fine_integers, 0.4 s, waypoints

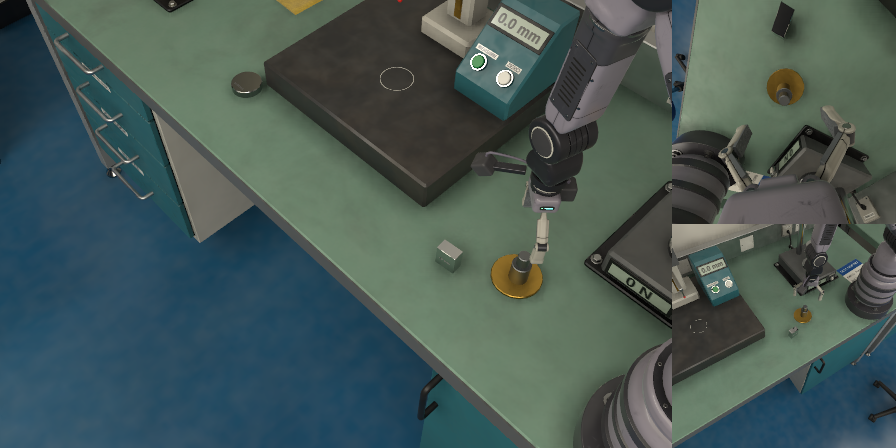R 271 150 130, 0 0 -100, 100 0 0, 85. Camera -318 365 955, 58 6 -81, 5 -100 -4
27086,14968,12951,22158,22247,1,8472

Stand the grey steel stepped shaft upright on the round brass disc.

27064,14954,13492,22181,22222,14,9200
